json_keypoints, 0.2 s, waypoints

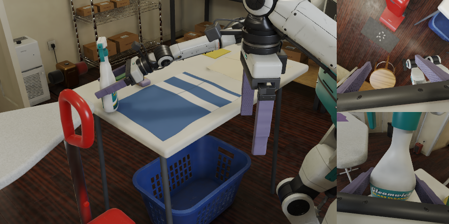R 852 -243 84, 90 8 -42, 9 -100 0, 105. L 419 336 282, 0 0 -100, 0 -100 0, 128. Camera 561 944 687, 3 -86 -51, -100 -2 -3
{"right": {"points": [743.9, -253.0, 134.3, 846.9, -181.2, 83.9, 858.0, -305.6, 84.0]}, "left": {"points": [419.2, 335.8, 402.0, 419.3, 261.7, 282.1, 419.1, 409.7, 281.9]}}

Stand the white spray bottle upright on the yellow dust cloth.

{"right": {"points": [744.0, -252.6, 134.5, 847.5, -187.3, 83.9, 857.3, -299.0, 84.1]}, "left": {"points": [419.2, 335.9, 401.9, 419.3, 261.7, 281.9, 419.1, 409.7, 281.8]}}
